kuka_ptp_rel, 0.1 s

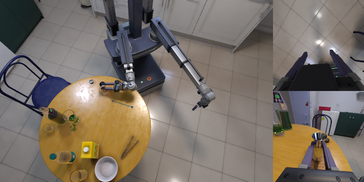R joints 16 23 11 -74 -107 -84, 340 -481 812, -54 -80 -26, -83 56 -2, 27. L joints 0 157 186 0 -90 0, 793 170 635, 0 0 -100, 0 -100 0, 80. Torso joints 384. Camera 932 -490 1944, -36 18 -92, 45 89 0

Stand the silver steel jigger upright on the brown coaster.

R: GRIP(22.1)
SET_torso({t1 -1.3})
